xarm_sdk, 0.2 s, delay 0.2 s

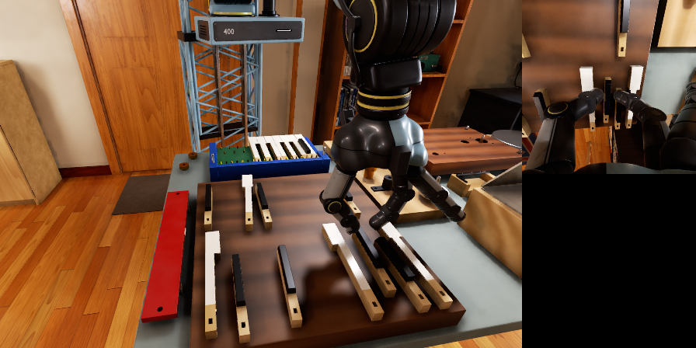R 898 -92 56, 3 9 -100, 31 95 10, 17, tips 0 -21 175, 30 124 157, 0 19 177, -30 125 157. Camera 1136 -387 337, -78 37 -51, 42 91 1
arm.set_servo_cartesian([898.0, -91.5, 55.6, 174.4, -0.1, 161.8])
arm.set_gripper_position(93)
arm.move_thumb(0.0, -21.4, 175.2)
arm.move_index(30.3, 124.2, 156.9)
arm.move_middle(0.0, 18.6, 177.1)
arm.move_ring(-30.3, 125.1, 156.6)

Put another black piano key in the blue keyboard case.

arm.set_servo_cartesian([900.5, -92.2, 47.9, 174.4, -0.2, 161.8])
arm.set_gripper_position(98)
arm.move_thumb(0.0, -21.5, 175.8)
arm.move_index(30.3, 124.6, 156.5)
arm.move_middle(0.0, 19.1, 177.5)
arm.move_ring(-30.3, 123.1, 158.8)
